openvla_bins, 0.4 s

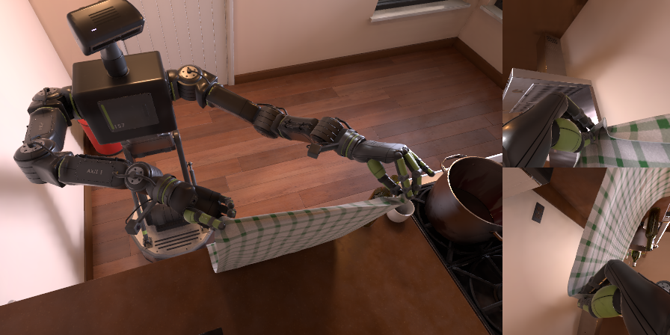R -53 112 583, 59 15 -79, 68 44 59, 0, tips 14 39 125, 21 50 125, 3 49 126, -13 47 122, -27 48 109. L 321 52 639, 48 87 -12, -52 39 76, 0, tips 15 -36 125, 22 -51 126, 3 -52 126, -12 -47 122, -27 -90 109. Camera 1946, 3 -58 -81

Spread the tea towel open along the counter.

134 157 132 131 128 134 0 128 128 128 128 128 128 128 127 128 128 128 128 128 128 128 134 156 132 132 127 129 0 128 128 128 128 128 128 128 128 128 128 128 128 128 128 128
